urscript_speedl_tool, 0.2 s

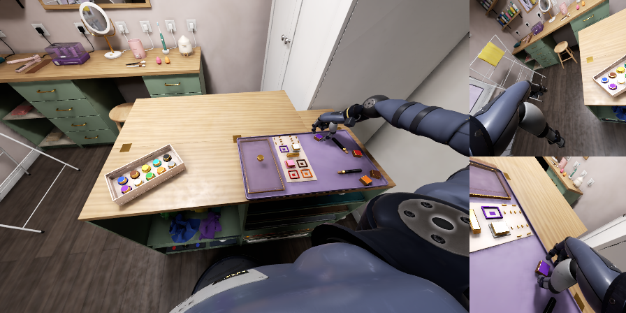R 382 501 525, -1 100 0, -62 0 78, 23, tips 15 20 124, 15 73 125, 6 44 74, -10 40 66, -22 39 60. L -514 223 73, 0 100 0, 60 0 -80, 96, tips 15 12 123, 21 -106 124, 4 -106 125, -13 -107 122, -28 -104 102. Camera 532, 0 78 62, 100 0 0

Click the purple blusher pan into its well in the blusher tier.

speedl(in_tool([0.000, -0.001, 0.018, 0.00, 0.00, 0.00]), a=5) # right
rq_move(211) # right
set_thumb([0.000, 0.005, 0.000]) # right
set_index([0.000, -0.005, 0.000]) # right
set_middle([0.000, 0.000, 0.000]) # right
set_ring([0.000, 0.000, 0.000]) # right
set_little([0.000, 0.000, 0.000]) # right
speedl(in_tool([0.000, 0.000, 0.000, 0.00, 0.00, 0.00]), a=5) # left
rq_move(0) # left
set_thumb([0.000, 0.000, 0.000]) # left
set_index([0.000, 0.000, 0.000]) # left
set_middle([0.000, 0.000, 0.000]) # left
set_ring([0.000, 0.000, 0.000]) # left
set_little([0.000, 0.000, 0.000]) # left
